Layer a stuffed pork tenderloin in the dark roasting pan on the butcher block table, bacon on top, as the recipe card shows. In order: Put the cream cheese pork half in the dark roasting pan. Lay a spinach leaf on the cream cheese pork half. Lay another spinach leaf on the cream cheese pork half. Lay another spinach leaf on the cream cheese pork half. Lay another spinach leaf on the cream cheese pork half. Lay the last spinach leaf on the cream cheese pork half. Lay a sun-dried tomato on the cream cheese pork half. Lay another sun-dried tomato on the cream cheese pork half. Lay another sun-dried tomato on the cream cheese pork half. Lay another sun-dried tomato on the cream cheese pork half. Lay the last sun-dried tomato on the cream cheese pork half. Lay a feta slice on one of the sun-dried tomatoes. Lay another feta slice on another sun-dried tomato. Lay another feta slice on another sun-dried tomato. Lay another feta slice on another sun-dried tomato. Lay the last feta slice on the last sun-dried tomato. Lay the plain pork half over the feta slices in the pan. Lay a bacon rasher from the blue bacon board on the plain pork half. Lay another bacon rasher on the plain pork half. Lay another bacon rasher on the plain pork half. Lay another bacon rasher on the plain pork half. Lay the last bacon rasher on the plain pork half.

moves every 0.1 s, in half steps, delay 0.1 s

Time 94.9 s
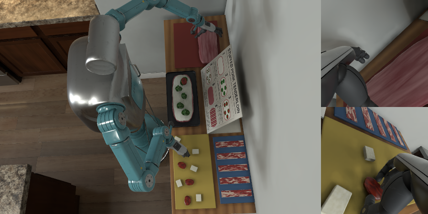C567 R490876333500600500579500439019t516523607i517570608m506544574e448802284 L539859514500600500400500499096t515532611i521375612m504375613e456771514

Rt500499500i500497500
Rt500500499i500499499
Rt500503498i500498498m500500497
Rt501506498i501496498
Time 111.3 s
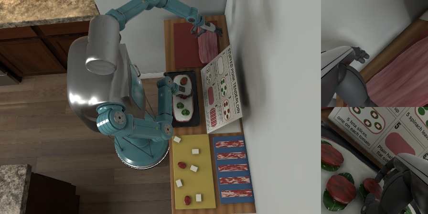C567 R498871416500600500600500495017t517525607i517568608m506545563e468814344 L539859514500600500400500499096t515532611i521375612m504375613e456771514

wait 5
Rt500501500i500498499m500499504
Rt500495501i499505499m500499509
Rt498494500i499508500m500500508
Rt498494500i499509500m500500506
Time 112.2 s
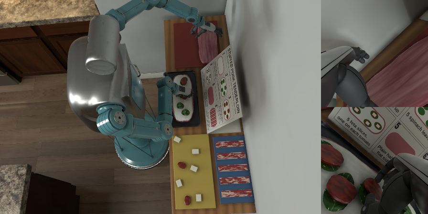C567 R498871416500600500600500495017t517524607i517568608m506544567e468814344 L539859514500600500400500499096t515532611i521375612m504375613e456771514

Rt500497499i500504500m500500504
Ri500501500
hold
hold
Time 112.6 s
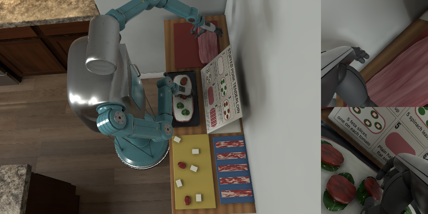C567 R498871416500600500600500495027t516518606i516576608m506544574e468814344 L539859514500600500400500499096t515532611i521375612m504375613e456771514

hold
R500492500
R500470498
R500454484
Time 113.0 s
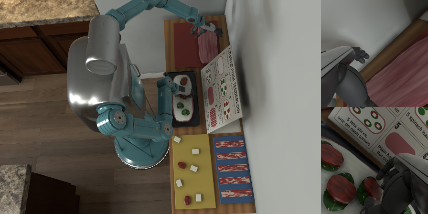C567 R498870416500600500600500495027t516518606i516576608m506544574e468814344 L539859514500600500400500499096t515532611i521375612m504375613e456771514

R501454456500502500500
R499466426500504500500e511492430
R500482400500506500500e503492408
R500494388498508500500e494490398
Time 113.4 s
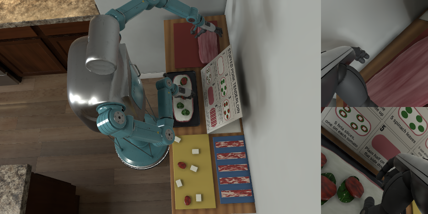C567 R498861405500600500600500493027t516518606i516576608m506544574e470813330 L539859514500600500400500499096t515532611i521375612m504375613e456771514

R500500384498510500500e486486396
R500500384500508500500e480480394
R500500384500508500500e476474394
R500500384500508500500e470466398
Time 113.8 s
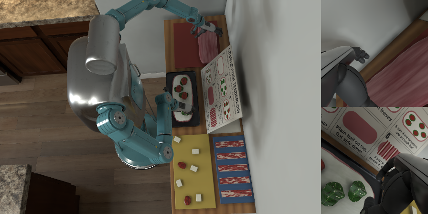C567 R498860380501600500599499487027t516518606i516576608m506544574e466808307 L539859514500600500400500499096t515532611i521375612m504375613e456771514

R502500384498508502500e466456401
R502502384498508502500e461448405
R500502384500508500500e457442409
R498502384500508500500e455436415
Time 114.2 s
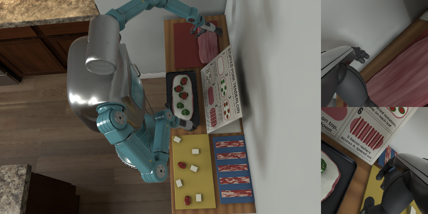C567 R498860355500600500598500481027t516518606i516576608m506544574e458798286 L539859514500600500400500499096t515532611i521375612m504375613e456771514

R500502384500508500500e453432423
R500502384500508500500e453428433
R500500384500510500500e453424441
R498500382500510500500e455422451
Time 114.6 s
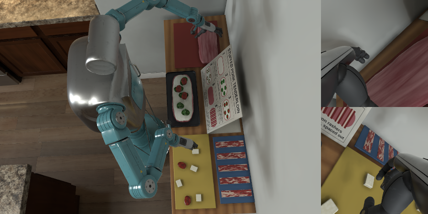C567 R498861331500600500597500476027t516518606i516576608m506544574e448782272 L539859514500600500400500499096t515532611i521375612m504375613e456771514

R498500382500508500500
R500502384500508500500
R502502384498508500500
R502504384498508500500
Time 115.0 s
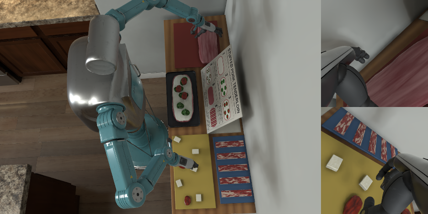C567 R498861306500600500595500469027t516518606i516576608m506544574e439767265 L539859514500600500400500499096t515532611i521375612m504375613e456771514

R500506384500508500500
R500506386500508500500
R500506392500508500500
R499506406500506500500
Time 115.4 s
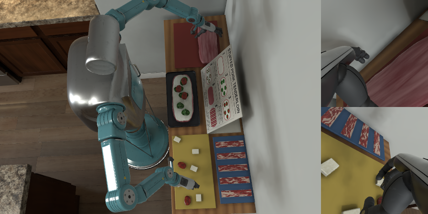C567 R498862281500600500593500464027t516518606i516576608m506544574e435759263 L539859514500600500400500499096t515532611i521375612m504375613e456771514

R501504424500506500500
R501504448
R500502474
hold
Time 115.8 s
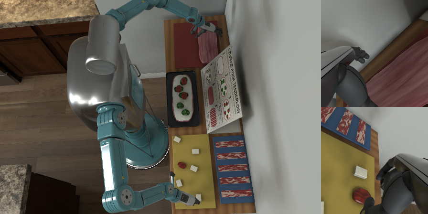C567 R498863267500600500592500461027t516518606i516576608m506544574e434757263 L539859514500600500400500499096t515532611i521375612m504375613e456771514

hold
hold
R500518502500494500500
R500538502500490500500
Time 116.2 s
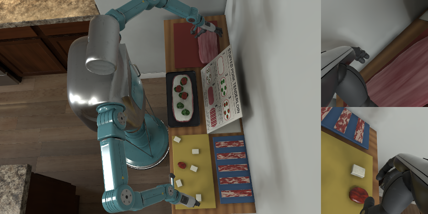C567 R498863267500600500592500462027t516518606i516576608m506544574e434757263 L539859514500600500400500499096t515532611i521375612m504375613e456771514

R500550502500488500500
R502548502500488500500
R500538502
R500526500
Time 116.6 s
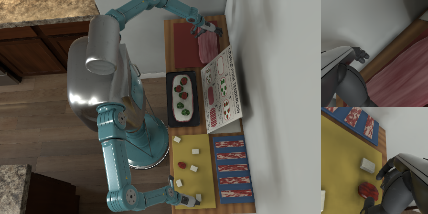C567 R498873267500600500595500469027t516518606i516576608m506544574e436764263 L539859514500600500400500499096t515532611i521375612m504375613e456771514

R500514500
hold
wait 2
Rt500504500i500495500
hold
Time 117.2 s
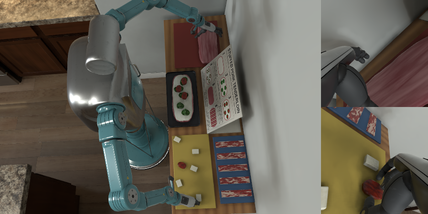C567 R498876267500600500595500469027t516518606i516576608m506544574e437767264 L539859514500600500400500499096t515532611i521375612m504375613e456771514

Ri501495500
Rt501502500i501495500
Rt501502500i501495500
Ri500495500
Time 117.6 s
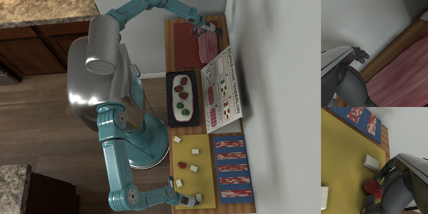C567 R498876267500600500595500469019t517522606i517569608m506544574e437767264 L539859514500600500400500499096t515532611i521375612m504375613e456771514

Rt500499500i500499500
Rt499502499i500498498m500500499
Rt500505499i501496498m500500497
Ri501495498
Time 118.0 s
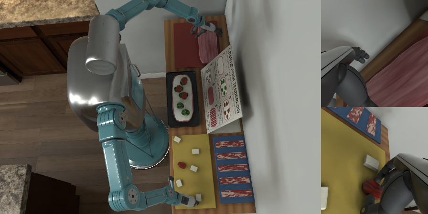C567 R498876267500600500595500469018t517523606i517567608m506544574e437767264 L539859514500600500400500499096t515532611i521375612m504375613e456771514

Rt500506499i501494498m500500497
Ri501493498m500500497
Rm500500497
Ri501493497m500500497
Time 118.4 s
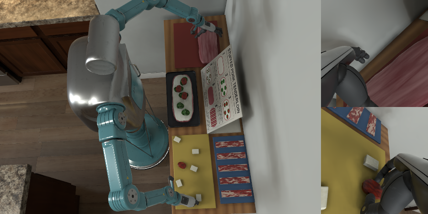C567 R498875267500600500595500469017t517524606i517568608m506544570e437767264 L539859514500600500400500499096t515532611i521375612m504375613e456771514

R500498500
R500492500m500500497
R500482500
R502470498m500500497
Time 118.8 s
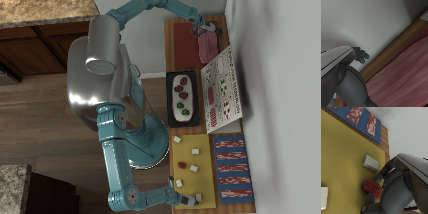C567 R498874267500600500595500470017t517524607i517567608m506544566e437765264 L539859514500600500400500499096t515532611i521375612m504375613e456771514

R502464500
R500462500
R500470500m500501498
hold
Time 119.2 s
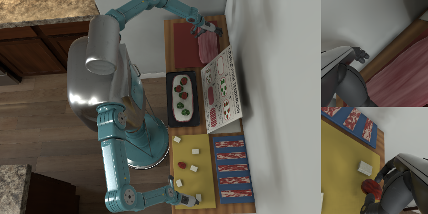C567 R498867267500600500595500469017t517524607i517567608m506544564e435759263 L539859514500600500400500499096t515532611i521375612m504375613e456771514

hold
R500500500
hold
R498498512500498500500
R497492536
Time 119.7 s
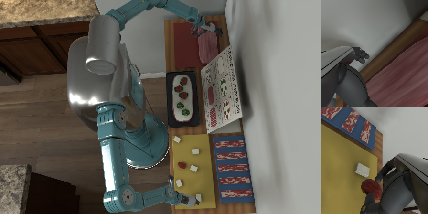C567 R498866267500600500595500470017t517524607i517567608m506545562e434759263 L539859514500600500400500499096t515532611i521375612m504375613e456771514

R497486562500496500500
R497482584500494500500
R494482600500492500500
R492482608500492500500
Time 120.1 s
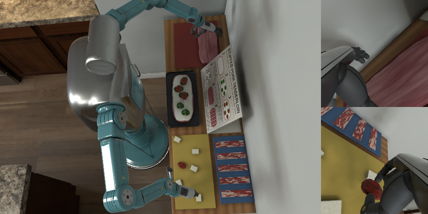C567 R497863282500600500596500473017t517524607i517567608m506545562e435759263 L539859514500600500400500499096t515532611i521375612m504375613e456771514

R492482612500492500500
R494486614500492500500
R496492616500492500500
R496496616500490500500e536562521
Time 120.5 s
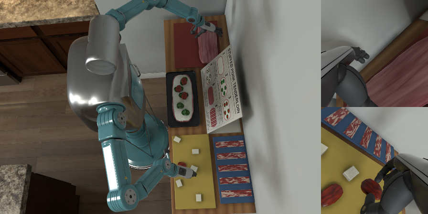C567 R496859306500600500598500479017t517524607i517567608m506545562e439768265 L539859514500600500400500499096t515532611i521375612m504375613e456771514

R494496616500490500500e542566527
R494498614500492500500
R492500614500492500500
R494502614500492500500
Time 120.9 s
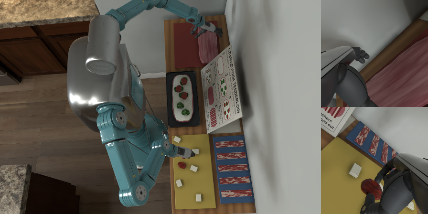C567 R495859330500600500599500485017t517524607i517567608m506545562e448783272 L539859514500600500400500499096t515532611i521375612m504375613e456771514

R494502616500492500500
R494500616500492500500e547574575
R494500616500492500500e547566583
R496500616500490500500e545562591
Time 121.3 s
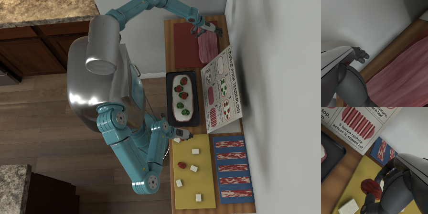C567 R493859355500600500600500491017t517524607i517567608m506545562e457800288 L539859514500600500400500499096t515532611i521375612m504375613e456771514

R496500616502492500500e539558597
R494500614500492500500e532550601
R494500614500492500500e528540604
R494502616500492500500e524532606
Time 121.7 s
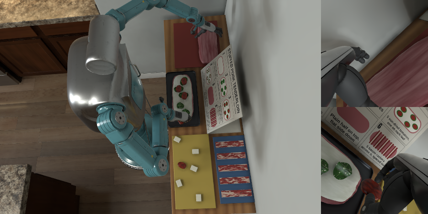C567 R493859376500600500600500496017t517524607i517567608m506545562e463809304 L539859514500600500400500499096t515532611i521375612m504375613e456771514

R494512604502492500500e515526596
R495528582502494500500e503520576
R497540552t499505497i501494498
R500544522500498500500
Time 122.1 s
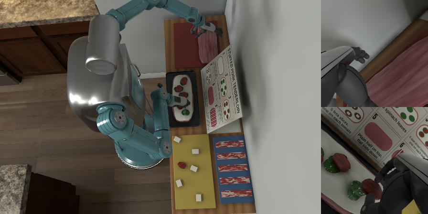C567 R491863399500600500600500502017t517524607i517567608m506545562e466815326 L539859514500600500400500499096t515532611i521375612m504375613e456771514

R500540504
R500528500
R500516500
hold
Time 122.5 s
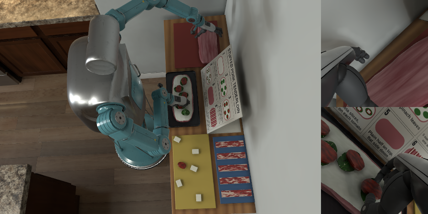C567 R492870401500600499600500502017t517525607i517568608m506545562e465816327 L539859514500600500400500499096t515532611i521375612m504375613e456771514

hold
Rt500505498i501492497
Rt500502499i501496498m500499503
Rt499496501i500503499m500498507
Rt498495500i499507499m500499507
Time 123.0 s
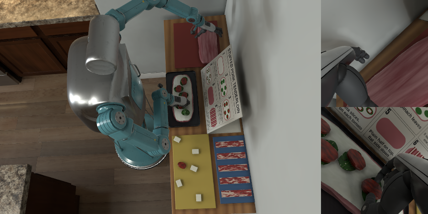C567 R492871401500600500600500502016t517525606i517568608m506544564e464816327 L539859514500600500400500499096t515532611i521375612m504375613e456771514

Rt498494500i499508500m500500506
Rt500495500m500500506
Rt501497500
Rt501499500
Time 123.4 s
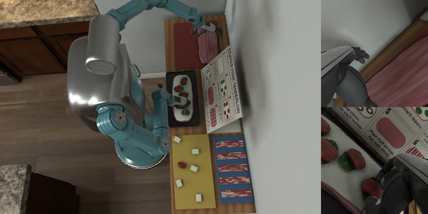C567 R491871401500600500600500502026t516518607i516576608m506543573e464816327 L539859514500600500400500499096t515532611i521375612m504375613e456771514

hold
hold
R500496500
R500478500
R500458494500502500500
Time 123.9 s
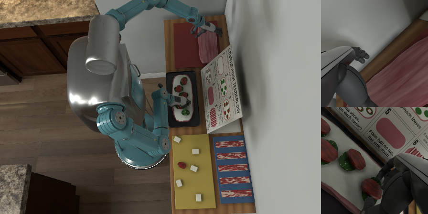C567 R491869401500600500600500502027t516518607i516576608m506543574e465816327 L539859514500600500400500499096t515532611i521375612m504375613e456771514

R500452476500510500500e510490482
R501458454500520500500
R501476436500528500500
R499494424500534500500
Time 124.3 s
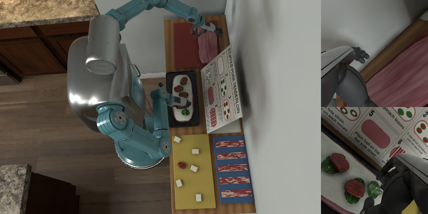C567 R492861392500600500599500489027t516518607i516576608m506543574e465815321 L539859514500600500400500499096t515532611i521375612m504375613e456771514

R499500420500538500500
R499502420498540500500e481498460
R501502422498538500500
R503500422500538500500
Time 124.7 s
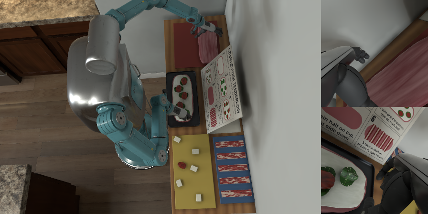C567 R491861377500600500594500465027t516518607i516576608m506543574e461815314 L539859514500600500400500499096t515532611i521375612m504375613e456771514

R501498422500538500500
R499498422498538500500
R499500422498538500500e481490462
R499500422498538500500e483486460
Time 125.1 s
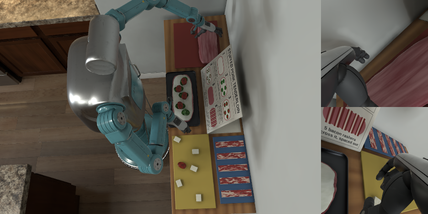C567 R491860358500600500578500438027t516518607i516576608m506543574e455814303 L539859514500600500400500499096t515532611i521375612m504375613e456771514

R499502422498538500500
R499502422500538500500
R499502422500538500500e483482460
R499502422500538500500e489476460
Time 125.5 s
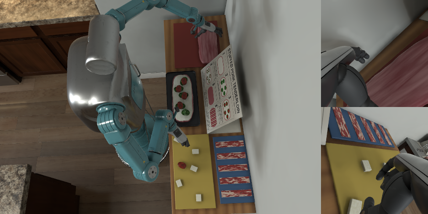C567 R491861342500600500558500418027t516518607i516576608m506543574e450810294 L539859514500600500400500499096t515532611i521375612m504375613e456771514

R501504422498538500500
R501506422498538500500
R499508422500536500500
R499508422500536500500
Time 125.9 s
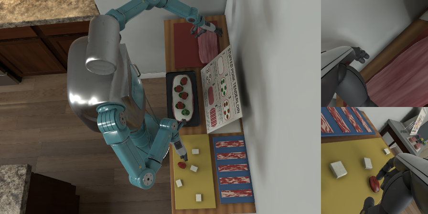C567 R491862325500600500533500406027t516518607i516576608m506543574e446806287 L539859514500600500400500499096t515532611i521375612m504375613e456771514

R501506432500532500500
R503506448500526500500
R500504470498514500500
R500500490498506500500
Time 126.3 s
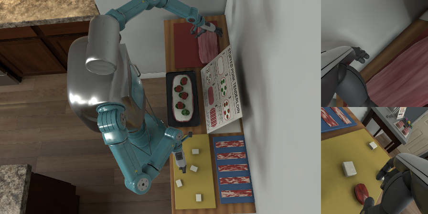C567 R492863314500600500515500401027t516518607i516576608m506543574e443803283 L539859514500600500400500499096t515532611i521375612m504375613e456771514

R500500500
hold
R500504500
R500518500500506500500e504504506
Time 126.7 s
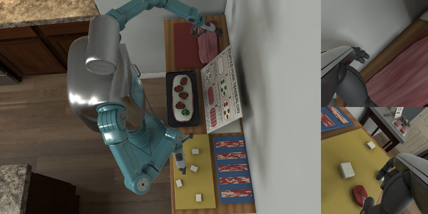C567 R492863313500600500514500401027t516518607i516576608m506543574e443803283 L539859514500600500400500499096t515532611i521375612m504375613e456771514

R498536502500512500500
R500548502500514500500
R500548502500512500500
R500538500500508500500
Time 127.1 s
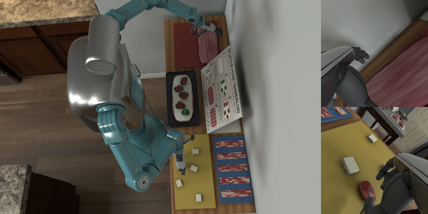C567 R491872314500600500505500400027t516518607i516576608m506543574e443807287 L539859514500600500400500499096t515532611i521375612m504375613e456771514

R500526500
R500514500
hold
hold
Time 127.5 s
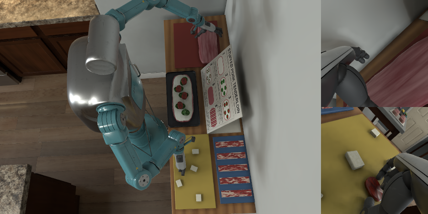C567 R491876314500600500504500400027t516518607i516576608m506543574e443809289 L539859514500600500400500499096t515532611i521375612m504375613e456771514

hold
Rt500505500i500495500
hold
Ri501495500
Ri501495500
Ri500498500
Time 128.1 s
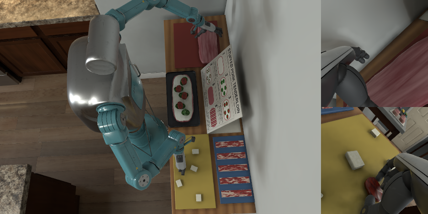C567 R491876314500600500504500400020t516522607i517571608m506543574e443809289 L539859514500600500400500499096t515532611i521375612m504375613e456771514

Rt500498499i500499499
Rt500501499i500498499m500500498
Rt501504499i501496498m500500497
Rm500500497
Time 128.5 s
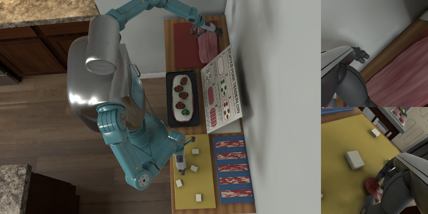C567 R491876314500600500504500400020t516522606i517569607m506543573e443808289 L539859514500600500400500499096t515532611i521375612m504375613e456771514

Rt501506499i501494499m500500497
Rm500500497
Rm500500497
R500496500m500500497
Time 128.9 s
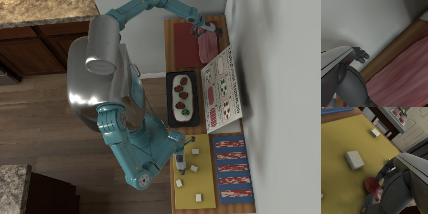C567 R491876314500600500504500400018t517523607i517568607m506543570e443808289 L539859514500600500400500499096t515532611i521375612m504375613e456771514

R500490500i501494498m500500497
R500480500t501506498i501494498m500500497
R500470500
R500464500m500501498
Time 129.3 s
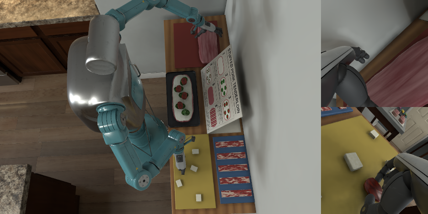C567 R491873314500600500504500400017t517523607i518567607m507543565e443807287 L539859514500600500400500499096t515532611i521375612m504375613e456771514

R500462500
R500470500
R500486500t500506497m500501499
hold
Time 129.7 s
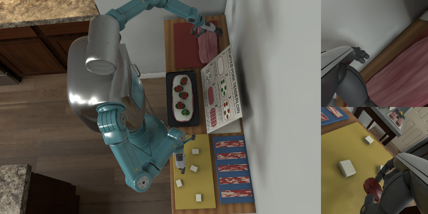C567 R491866314500600500504500400017t517524607i518567607m507544564e443806286 L539859514500600500400500499096t515532611i521375612m504375613e456771514

hold
R502492520500486500500e510498502
R505486542500474500500e518500506
R507482554500468500500e524500510
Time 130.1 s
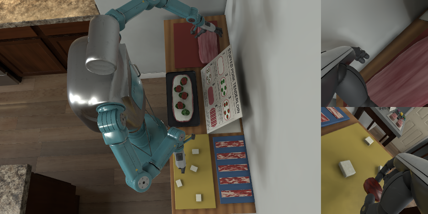C567 R492865316500600500510500401018t517524607i518568607m506545563e445806287 L539859514500600500400500499096t515532611i521375612m504375613e456771514

R505482560500464500500e532496512
R505484562500462500500e536494513
R507486562500462500500e534496517
R507486562502462500500e528502520
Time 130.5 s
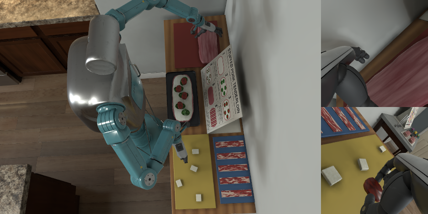C567 R493861329500600499536499407018t517524607i518568607m506545563e452805290 L539859514500600500400500499096t515532611i521375612m504375613e456771514

R505490562502464502500e524506522
R505494562500464502500
R505494562500462500500
R505498564502462500500
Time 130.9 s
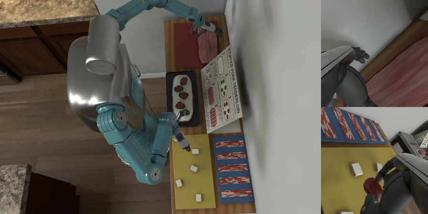C567 R494859342500600499560500420018t517524607i518568607m506545563e457807295 L539859514500600500400500499096t515532611i521375612m504375613e456771514

R505500564502464500500
R507500562500464500500
R507500562500462500500
R507500564500462500500e526498526
